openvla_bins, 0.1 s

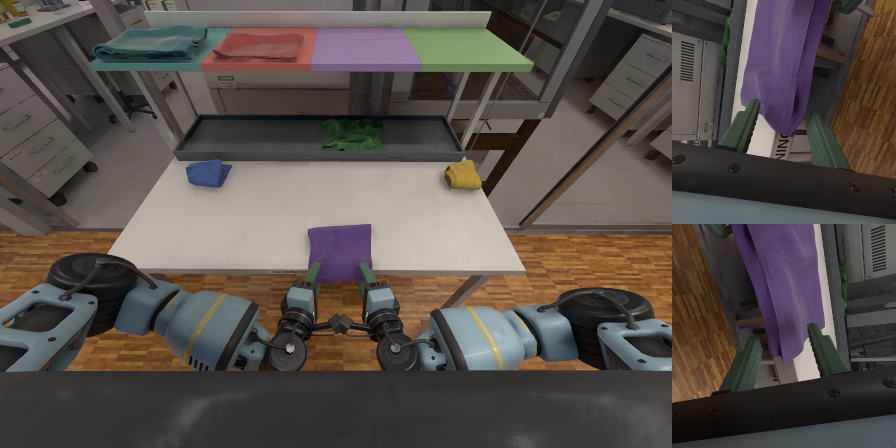R 67 129 587, -20 -51 83, 0 -85 -52, 50. L -48 128 588, 22 -51 83, 0 85 52, 51. Base. Head 0 52. Camera 1343, 0 -62 -78

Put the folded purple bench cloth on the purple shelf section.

128 127 130 128 128 128 124 128 126 130 128 128 128 117 128 128 128 128 128
